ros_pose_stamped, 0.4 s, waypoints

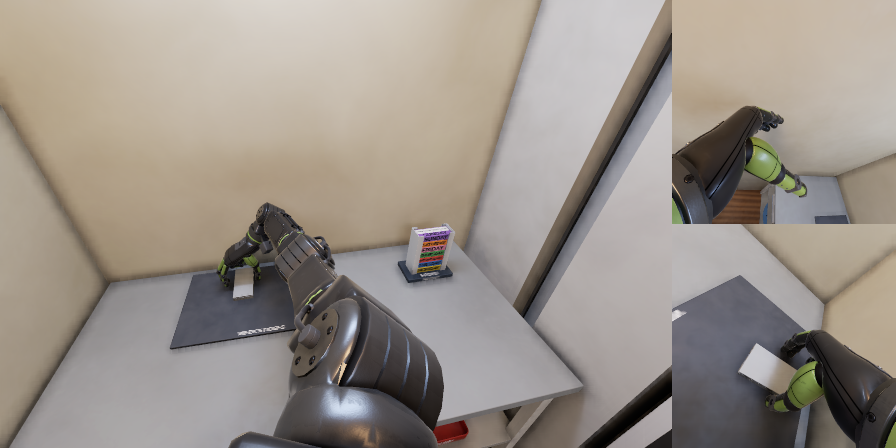R 433 -655 833, 1 1 -100, 91 41 2, 73, tips 15 3 124, 24 91 125, 6 91 126, -10 40 66, -22 39 60. L 435 44 1546, 43 -68 -59, -80 -59 10, 96, tips 15 12 123, 21 -106 124, 4 -106 125, -13 -107 122, -28 -104 102. Base. Head -79 33. Camera 40 -90 1448, 16 -82 -55, -98 -19 0
right_pose: {position: {x: 0.4327, y: -0.6548, z: 0.8333}, orientation: {x: 0.542, y: 0.840, z: 0.008, w: 0.002}}
right_gripper: {position: 0.0731}
right_thumb: {thumb_x: 0.0152, thumb_y: 0.0029, thumb_z: 0.1245}
right_index: {index_x: 0.0235, index_y: 0.0909, index_z: 0.1254}
right_middle: {middle_x: 0.0065, middle_y: 0.0911, middle_z: 0.1256}
right_ring: {ring_x: -0.0098, ring_y: 0.0402, ring_z: 0.0660}
right_little: {little_x: -0.0217, little_y: 0.0393, little_z: 0.0595}
left_pose: {position: {x: 0.4345, y: 0.0439, z: 1.5456}, orientation: {x: 0.805, y: -0.382, z: 0.383, w: 0.242}}
left_gripper: {position: 0.0960}
left_thumb: {thumb_x: 0.0150, thumb_y: 0.0120, thumb_z: 0.1231}
left_index: {index_x: 0.0211, index_y: -0.1057, index_z: 0.1242}
left_middle: {middle_x: 0.0040, middle_y: -0.1062, middle_z: 0.1253}
left_ring: {ring_x: -0.0126, ring_y: -0.1069, ring_z: 0.1215}
left_little: {little_x: -0.0281, little_y: -0.1044, little_z: 0.1022}
base: {forward: 0.0000, left: 0.0000, turn_left: 0.000}
head: {pan: -1.379, tilt: 0.583}

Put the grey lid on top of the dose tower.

right_pose: {position: {x: 0.4332, y: -0.6553, z: 0.8240}, orientation: {x: 0.542, y: 0.840, z: 0.008, w: 0.003}}
right_gripper: {position: 0.0732}
right_thumb: {thumb_x: 0.0153, thumb_y: 0.0024, thumb_z: 0.1245}
right_index: {index_x: 0.0242, index_y: 0.0917, index_z: 0.1251}
right_middle: {middle_x: 0.0070, middle_y: 0.0917, middle_z: 0.1251}
right_ring: {ring_x: -0.0098, ring_y: 0.0401, ring_z: 0.0661}
right_little: {little_x: -0.0213, little_y: 0.0385, little_z: 0.0590}
left_pose: {position: {x: 0.4343, y: 0.0440, z: 1.5457}, orientation: {x: 0.805, y: -0.383, z: 0.383, w: 0.242}}
base: {forward: -0.0001, left: 0.0001, turn_left: 0.000}
head: {pan: -1.378, tilt: 0.583}
